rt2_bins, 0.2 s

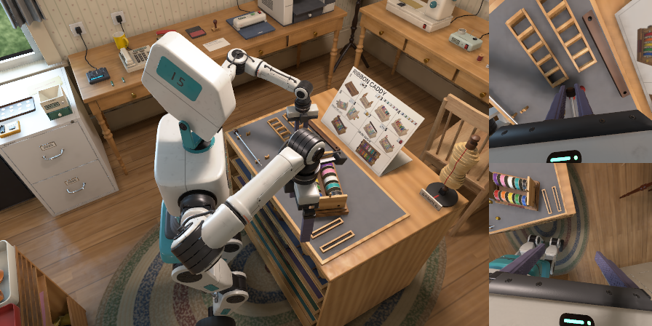R 326 -295 417, 0 0 -100, 0 -100 0, 128. L 484 335 68, 0 -1 -100, 100 -2 0, 22. Base. Camera 174 -797 1212, 3 66 -75, 99 -11 -6

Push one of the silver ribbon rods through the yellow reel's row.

0 128 128 128 128 128 128 0 127 101 128 128 128 128 255 128 128 128
